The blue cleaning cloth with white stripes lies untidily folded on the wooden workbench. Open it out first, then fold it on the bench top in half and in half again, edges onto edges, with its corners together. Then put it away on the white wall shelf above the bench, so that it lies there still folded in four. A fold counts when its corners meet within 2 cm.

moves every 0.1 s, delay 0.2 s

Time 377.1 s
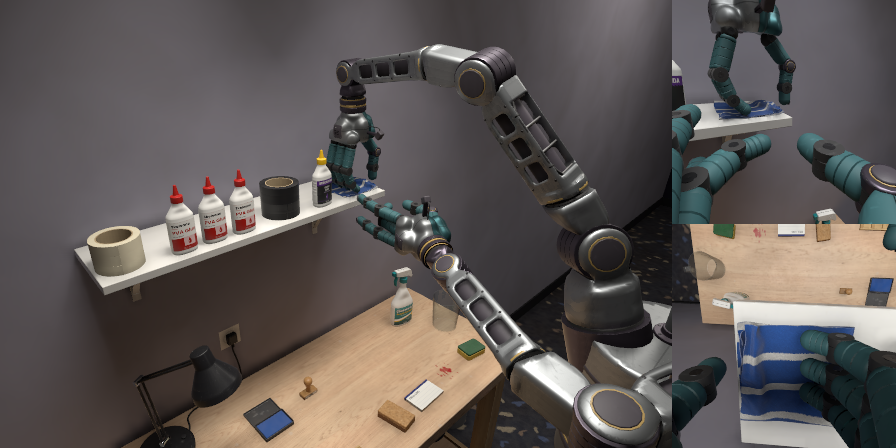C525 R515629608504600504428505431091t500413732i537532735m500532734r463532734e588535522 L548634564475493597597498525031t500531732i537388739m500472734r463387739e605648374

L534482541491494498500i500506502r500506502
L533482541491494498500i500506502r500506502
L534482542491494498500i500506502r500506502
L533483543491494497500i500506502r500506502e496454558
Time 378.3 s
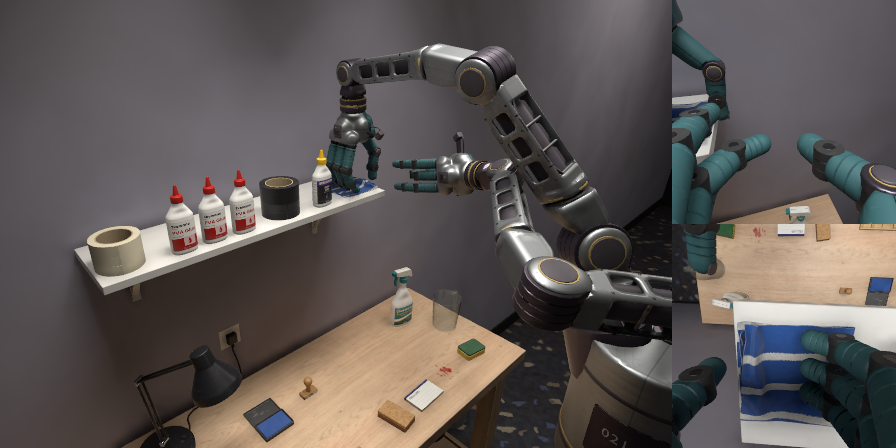C525 R514629608504600504428505431091t500413732i537531734m500532734r463532734e588535522 L573623609457524587590500544031t500531732i537409745m500472734r463409745e599619424

Li500506501r500506501e501504508
Li500506501r500506501
Li500506501r500506501
Li500506501r500506501
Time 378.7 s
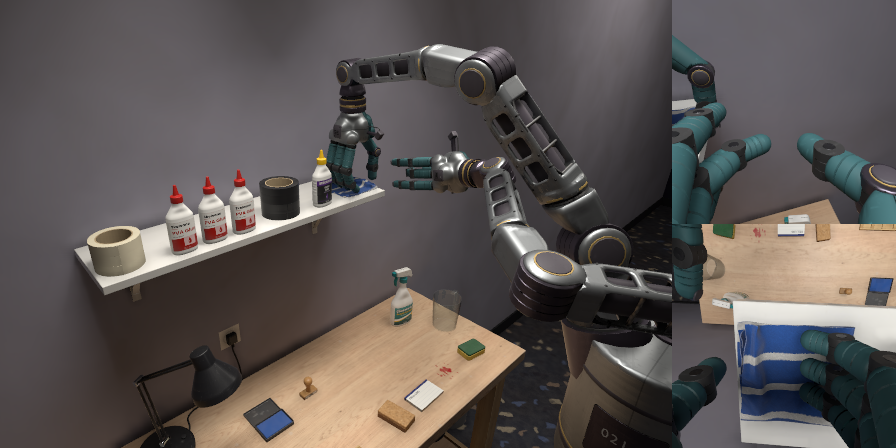C525 R514629608504600504428505431091t500413732i537532735m500532734r463532734e588534522 L572623616457524587590500544031t500531732i537416747m500472734r463415746e599619430

Li500506501r500506501
Li500506501r500506501
L502499500i500506501r500506501
Li500506501r500506501
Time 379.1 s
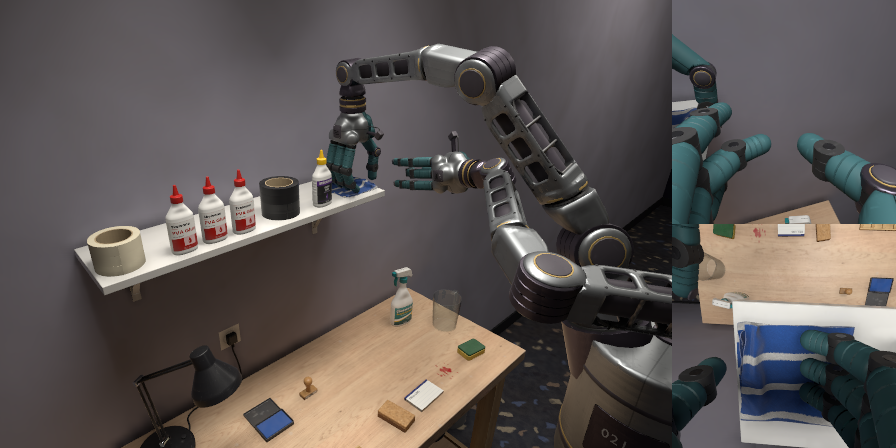C525 R514629608504600504428505431091t500413732i537532735m500532734r463532734e588534522 L572623615457523587590500544031t500531732i537422748m500472734r463422747e599620429

Li500504500r500505500
hold
Lr500502500
L498498496i500502500r500503500
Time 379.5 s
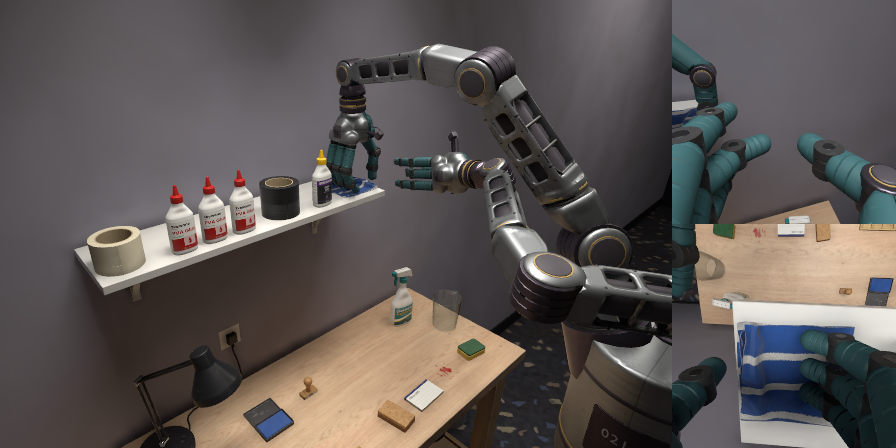C525 R514629608504600504428505431091t500413732i537532735m500532734r463532734e588534522 L571623615457523587590500544031t500531732i537430749m500472734r463430748e599620429

L491497489i500503500r500503500e499499493
L485496483e498499486
L483495480r500502500e498497484
L483495481i500502500r500502500e498498483
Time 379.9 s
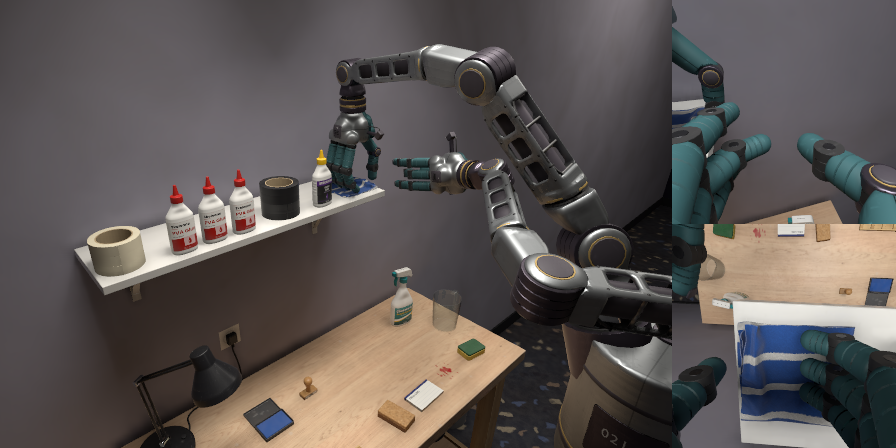C525 R514629608504600504428505431091t500413732i537532735m500532734r463532734e588534522 L569623612457523587590500544031t500531732i537432748m500472734r463433748e599620427

L484497481r500502500e499496485
L488497486r500502500e499498490
Re493507502 Li500501500r500502500e500499497
Li500501500
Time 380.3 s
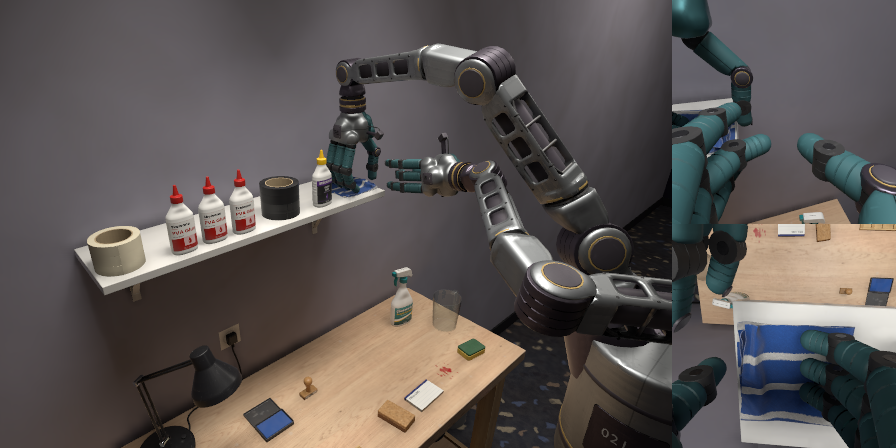C525 R514629608504600504428505431091t500413732i537532734m500532734r463532734e588534522 L561621604457523587590500544031t500531732i537434748m500472734r463435748e598619419

hold
Li500501500
L502498499499500500500r500501500
L501498499i500501500
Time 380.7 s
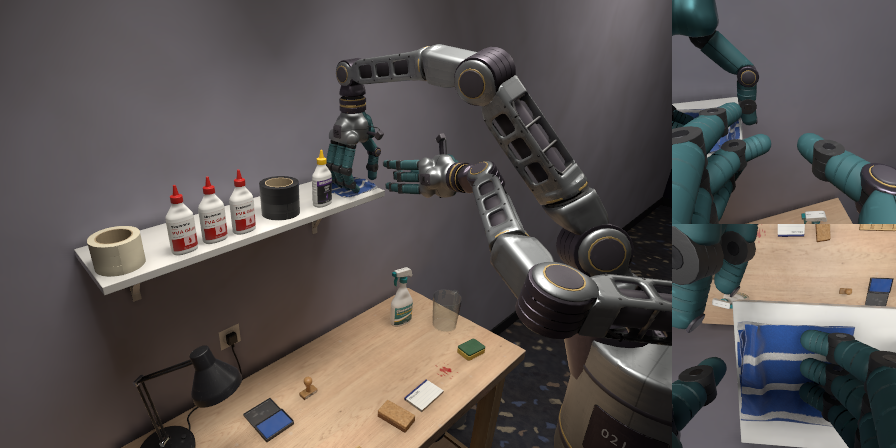C525 R514629608504600504428505431091t500413732i537532735m500532734r463532734e588535522 L560621604457523587590500544031t500531732i537434748m500472734r463436748e598619417

L496498503
L490499507e501500510
L486498510i500501500e501501514
L486498509e501500514
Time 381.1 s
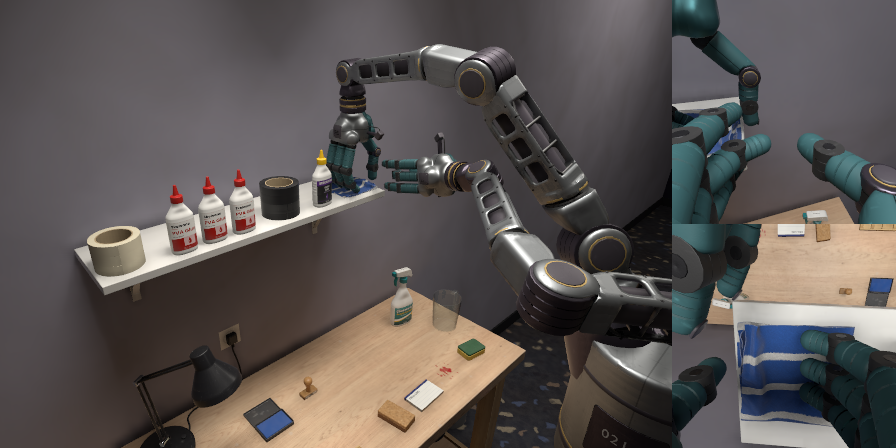C525 R514629608504600504428505431091t500413732i537532735m500532734r463532734e588534522 L558621604457524587590500544031t500531732i537435748m500472734r463436748e598617418

L491497505e501498509
hold
hold
hold
